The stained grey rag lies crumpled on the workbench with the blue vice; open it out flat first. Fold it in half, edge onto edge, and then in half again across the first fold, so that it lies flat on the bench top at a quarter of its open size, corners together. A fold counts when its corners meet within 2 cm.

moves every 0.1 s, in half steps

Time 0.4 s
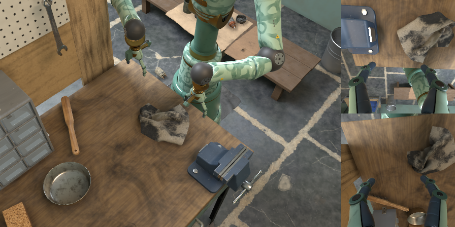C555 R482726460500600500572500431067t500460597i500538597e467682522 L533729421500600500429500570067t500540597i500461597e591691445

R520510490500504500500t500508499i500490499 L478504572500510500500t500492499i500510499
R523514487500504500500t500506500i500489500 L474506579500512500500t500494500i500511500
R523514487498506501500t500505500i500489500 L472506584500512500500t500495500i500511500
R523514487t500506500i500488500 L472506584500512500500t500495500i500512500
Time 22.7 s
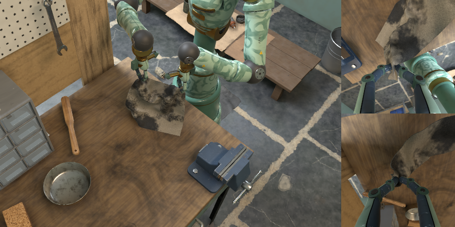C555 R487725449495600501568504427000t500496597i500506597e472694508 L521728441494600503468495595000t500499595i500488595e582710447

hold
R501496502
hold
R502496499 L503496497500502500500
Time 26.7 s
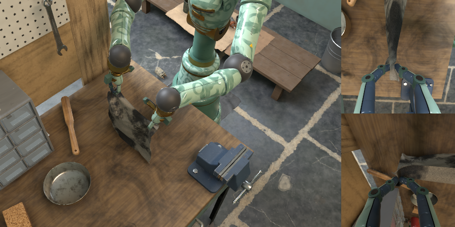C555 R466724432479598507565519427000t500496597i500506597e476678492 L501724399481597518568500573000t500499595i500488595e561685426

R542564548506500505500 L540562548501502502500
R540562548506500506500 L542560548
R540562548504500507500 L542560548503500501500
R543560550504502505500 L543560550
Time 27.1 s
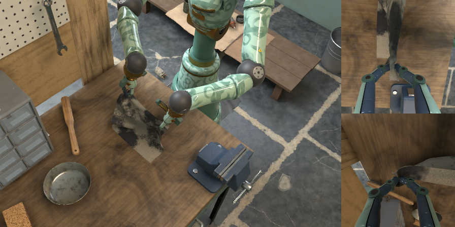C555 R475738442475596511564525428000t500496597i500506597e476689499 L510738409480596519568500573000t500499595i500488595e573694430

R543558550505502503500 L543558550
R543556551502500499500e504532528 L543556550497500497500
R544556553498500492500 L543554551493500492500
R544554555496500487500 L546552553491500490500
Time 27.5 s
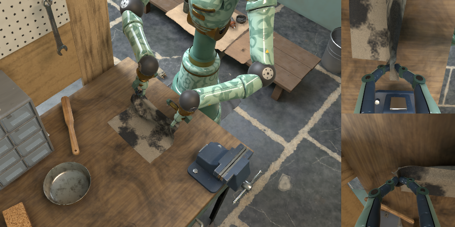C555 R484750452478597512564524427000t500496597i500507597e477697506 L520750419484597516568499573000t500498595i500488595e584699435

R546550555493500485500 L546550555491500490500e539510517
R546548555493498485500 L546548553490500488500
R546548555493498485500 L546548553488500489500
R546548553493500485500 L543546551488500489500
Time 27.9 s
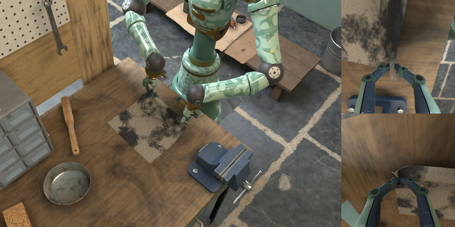C555 R495761464488599507567513427000t500496597i500507597e477705517 L530761430492599508568500573000t500498595i500488595e593701439

R543544550494500487500 L541544550491500490500
R534536542496500489500 L534536542493500492500
R527528532497500490500 L527526532494500494500
R514516519 L514514517
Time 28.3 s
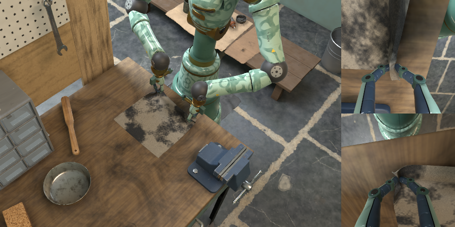C555 R502768471495600504568506427000t500496597i500507597e479709525 L537768437497600503568500573000t500498595i500488596e597703444

hold
L501500502499500498500
R501498502
hold
hold
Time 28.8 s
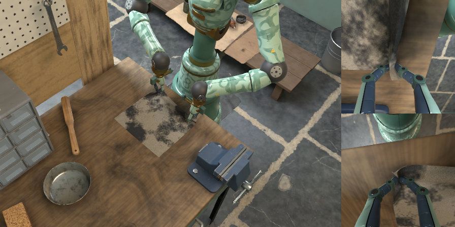C555 R502769471496600504568506427000t500496597i500507597e480709526 L537769437498600502568500573000t500498595i500488596e597704444

hold
R500498500 L500498500
hold
R498498501
hold
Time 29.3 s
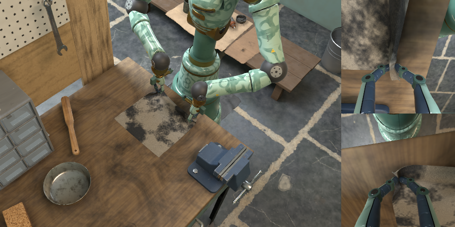C555 R502769471496600504568506427000t500496597i500507597e480709525 L537769437498600502568500573000t500498595i500488596e597704444

hold
R501500502
Rt500514492i500480489 Lt500490493i500520491
R501498502t500503496i500492495 L499496503t500501498i500510496
R501494502t500491499i500505499 L499494503t500514501i500499500
Rt500487499i500511499 L501494502t500518501i500493501
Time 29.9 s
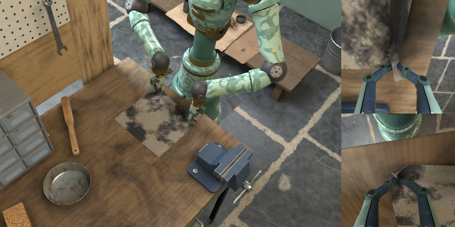C555 R502769471496600504568506427004t500492596i500507596e480709525 L537768437498600502568500573004t500506595i500491595e597704444

R501484504t500486500i500513500 L503486501t500517501i500491502
R504468505t500493500i500509501 L504470505t500509501
R497458499498508501500 L498458501t500503500i500497500
R487456485498526501500i500501500 L485454486i500499500
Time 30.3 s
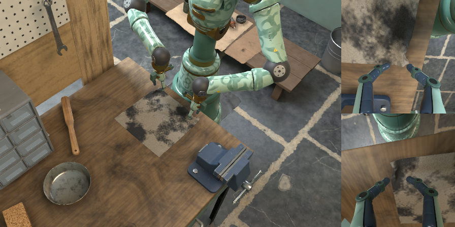C555 R502763471496600503566505425025t500482596i500518597e478708526 L537763437498600502568500573025t500519596i500483597e598702442

R474458470499544503500 L474456470501500502500t500499500
R465460456499556503500 L464462459
R461464447497564503500 L459466454
R456466447497566505500 L455466451503500501500
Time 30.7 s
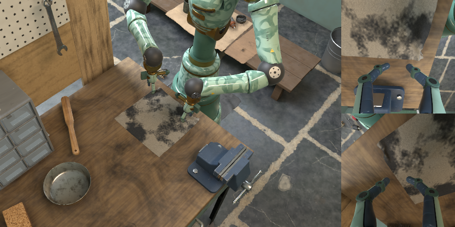C555 R494754460495600504526505404025t500482596i500518596e479707520 L529754427497600503568500573024t500518596i500482597e592700438

R452470448497566503500 L452468448
R445474446496566501500 L449474445497500499500
R440480443496564499500 L442480441
R436484442495564497500 L439484437497500497500
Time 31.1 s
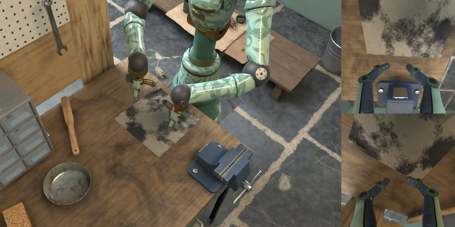C555 R483749449496600504483503401025t500482596i500518596e480703511 L518749416497600503568500573024t500518596i500482597e579699435

R432486444495564497500 L439488439497500497500
R435488445493562498500 L440488441497500497500
R443488453493554498500 L447488450497500497500
R455490464496542499500 L458490459
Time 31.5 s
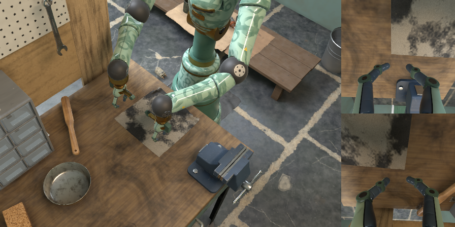C555 R468747436500600500439500421025t500482596i500518596e482694499 L504747402500600501568499573024t500518596i500482597e561694433

R472492477498528501500 L475492474497500499500
R489496493498512501500 L491496490
hold
R500498506500500500500
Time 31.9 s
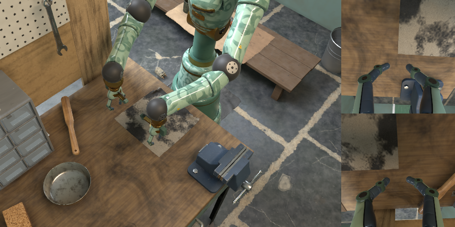C555 R465747434500600500432500427025t500482596i500518596e484689493 L502747399501600500568499573024t500518596i500482597e554692433

R500496506
hold
hold
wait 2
R505496509 L502496506
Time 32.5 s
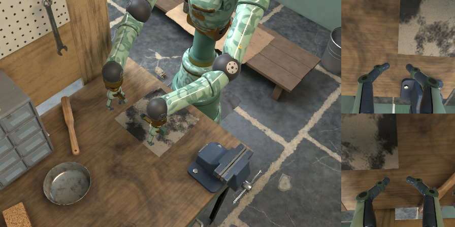C555 R465747434500600500432500427025t500482596i500518596e484689493 L502747399501600500568499573024t500518596i500482597e554692433

hold
hold
hold
R499500504 L501502504
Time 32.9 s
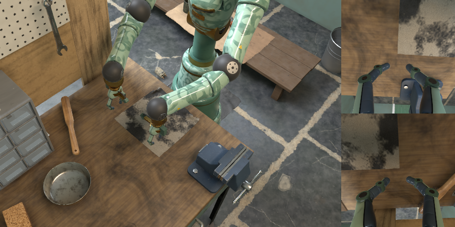C555 R466747434500600500432500427025t500482596i500518596e484690494 L502747399501600500568499573024t500518596i500482597e555692433

R501512504e503514497 L501512504e495520504
R502530506e504538499 L502530506e494544506
R502544506e507550496 L501544504e490556509
R501550504e512546492 L501550502e487554510
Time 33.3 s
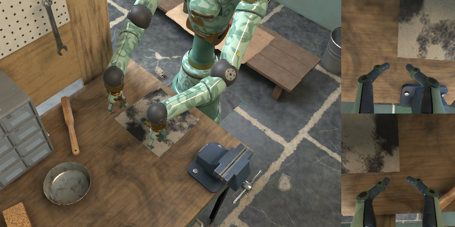C555 R466755434500600500432500427025t500482596i500518596e484697494 L502755399501600500568499573024t500518596i500482597e554700434

R501550504e512544490 L501550504e488552510
R502544506e506544494 L501544504e490550509
R502536506e504546499 L501536504e492548507
R501524504e503548501 L501524504e497546503
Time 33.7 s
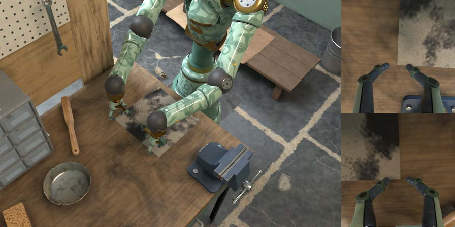C555 R466763434500600500432500427025t500482596i500518596e486708493 L502763399500600500568499573024t500518596i500482597e553711436

Re504528499 Le497530503
R501498504
hold
hold
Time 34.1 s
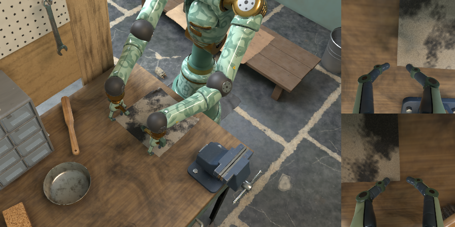C555 R466765434500600500432500427025t500482596i500518596e486712494 L502765399500600500568499573024t500518596i500482597e553716436

hold
R500510508 L502510508
R499520511 L504520511
R499522511 L505522509
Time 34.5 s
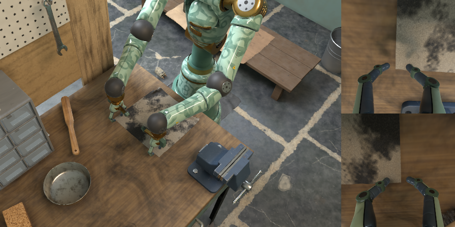C555 R465768435500600500432500427025t500482596i500518596e487712494 L502768400501600500568499573024t500518596i500482597e553716437

R500518506 L504518505
R501514504 L501514504
R501510504 L501510504
R502504506
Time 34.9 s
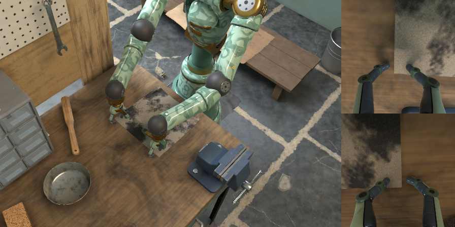C555 R465771435500600500432500427025t500482596i500518596e487711493 L503770400501600500568499573024t500517596i500482597e553717438

R502502506
Rt500500501 L499502503i500501500
hold
hold
Rt500504501i500496501 L501502504t500496500i500505500
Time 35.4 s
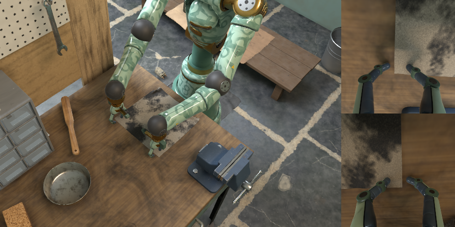C555 R465771435500600500432500427024t500483596i500518596e487711492 L503771400501600500568499573024t500518596i500483596e552716438

hold
Rt500505500i500496500 Lt500496500
Rt500506500i500494500 Lt500496500i500504500
Ri500494500 Lt500496500i500504500
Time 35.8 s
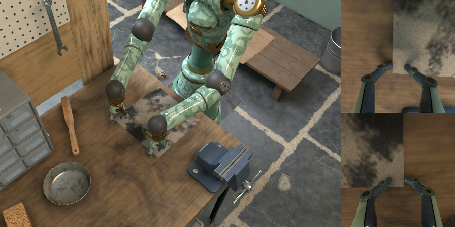C555 R465770435500600500432500427016t500487596i500513597e487711492 L503771401501600500568499573016t500514596i500487596e552716438

Rt500505500i500495500 Lt500496500i500504500
Rt500505500i500494500 Lt500496500i500504500
Rt500505500i500494500 Li500504500
Rt500504500i500494500 Lt500496500i500504500
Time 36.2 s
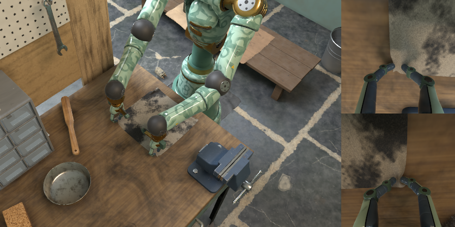C555 R465770435500600500432500427004t500493596i500508597e487711492 L502771400500600500568499573008t500510596i500491597e552716438

Rt500504500i500494499 Li500501500
Rt500504500i500494499 Lt500496501i500499500
Rt500505500
Rt500499500i500493499 Lt500496500
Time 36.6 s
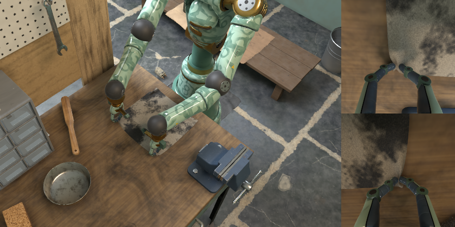C555 R465770435500600500432500427000t500495597i500506598e487711492 L502770401500600500568500573004t500505596i500491597e552716438

Rt500502499i500495498 Lt500496500
Rt500509496i500486493 Lt500496500
Rt500515492i500479487 Lt500497501
Rt500518489i500474482 Lt500497501
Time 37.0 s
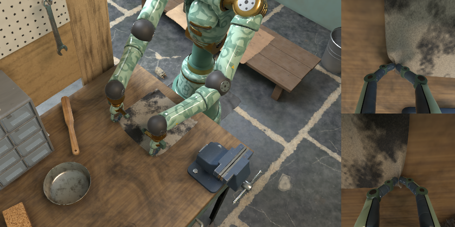C555 R465770435500600500432500427000t500495597i500506597e487711492 L502770401500600500568499573000t500501596i500490597e552716438

Lt500498500i500501500
Lt500495497i500511496
Lt500489493i500521490
Lt500486490i500525485
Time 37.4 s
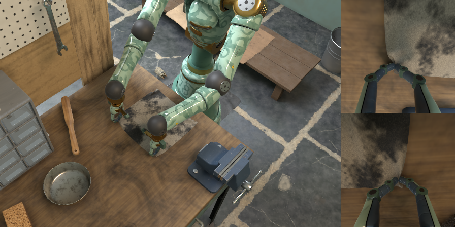C555 R465770435500600500432500427000t500495596i500505597e487711492 L502771401500600500568500573000t500499596i500491597e552716438

Li500524486
hold
Lt500490493
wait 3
L501494502t500493495i500521488
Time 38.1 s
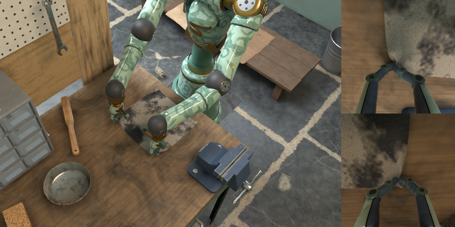C555 R465770435500600500432500427000t500495596i500505597e487711492 L502771401500600500568500573000t500496593i500492596e552717438

L501488502t500504500i500510494
L501482502t500518503i500495499
Ri500475483 L498480501t500522503i500488500
L497482497t500519502
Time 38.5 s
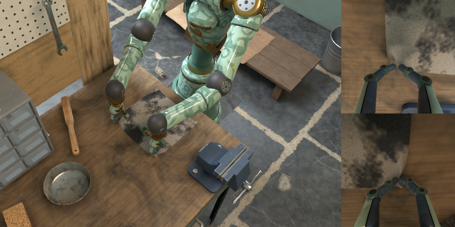C555 R465770435500600500432500427000t500495596i500505597e487711492 L502768400501600500568499573003t500506595i500492595e553716437

L494486494t500510501
hold
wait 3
L501498502
hold
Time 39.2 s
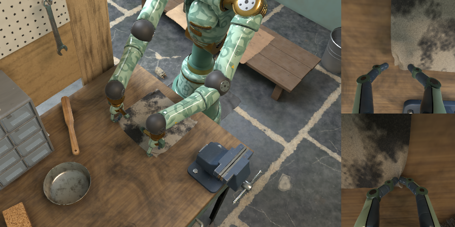C555 R465770435500600500432500427000t500495596i500505597e487711493 L501766399501600500568499573029t500520597i500480597e552715437

L501500502
hold
L501498502
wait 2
L500506506
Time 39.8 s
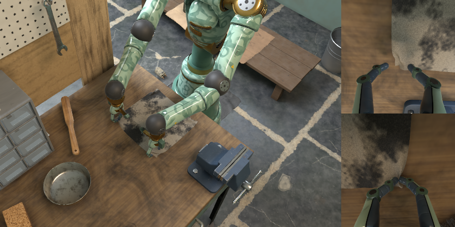C555 R465770435500600500432500427000t500495596i500505597e487711493 L501766399501600500568499573029t500520597i500480597e551715437

L500516508
L502518506
L501512504
L501506504
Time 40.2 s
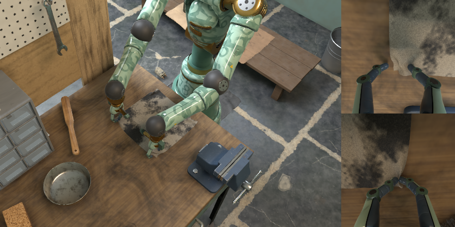C555 R465770435500600500432500427000t500495596i500505597e487711493 L501770399501600500568499573029t500520597i500480597e550715438

L501502504
hold
L501500502
hold
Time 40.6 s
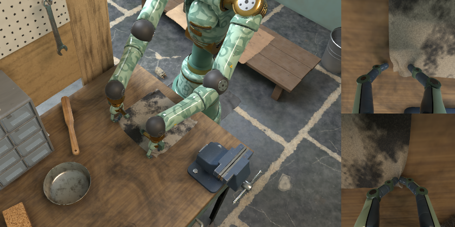C555 R465770435500600500432500427000t500495596i500505597e487711493 L501770399501600500568499573029t500520596i500481597e550715438

hold
Lt500495500i500505500
hold
Lt500495500
Lt500495500i500505500
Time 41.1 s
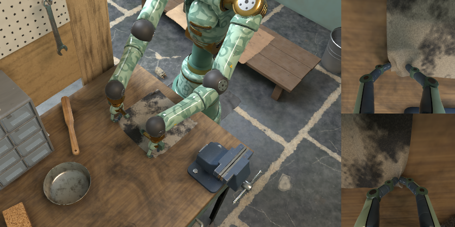C555 R465770435500600500432500427000t500495596i500505597e487711492 L501770399501600501568499573020t500516596i500485597e550715438

Lt500495500i500505500
Lt500495500
Lt500495500i500505500
Lt500495500i500505500
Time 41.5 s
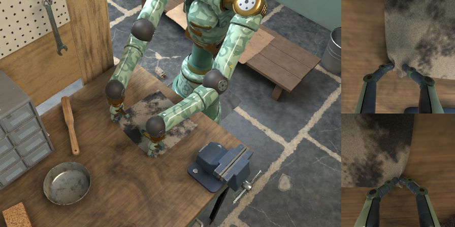C555 R465770435500600500432500427000t500495596i500505597e487711492 L501770399501600501568499573009t500510596i500490597e550715438

Lt500495500i500505500
Lt500495500i500505500
Lt500495500i500505500
Lt500496500i500505500
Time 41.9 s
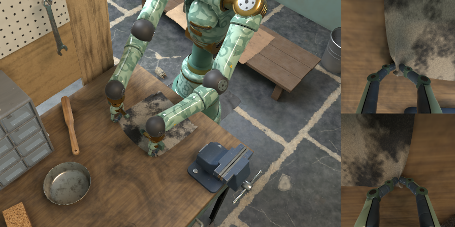C555 R465770435500600500432500427000t500495596i500505597e487711492 L501770399501600500568499573001t500506597i500494597e550715438

L501500504t500495500i500506500
Lt500498499i500507499
Lt500499499
Lt500491496i500513494
Lt500484492i500521487
Lt500480488i500526481
hold
hold
Li500526482
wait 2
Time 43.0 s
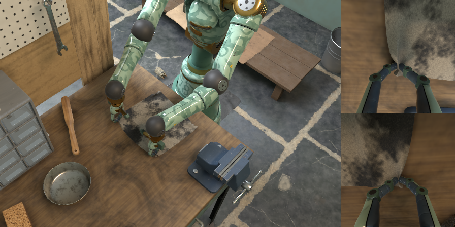C555 R465770435500600500432500427000t500495596i500505597e487711492 L501770399500600500568500573000t500506597i500495598e550715438

R504492507 L504492505
R507480510 L507480508
R512466513 L510466513
R520454519497500499500 L517456520
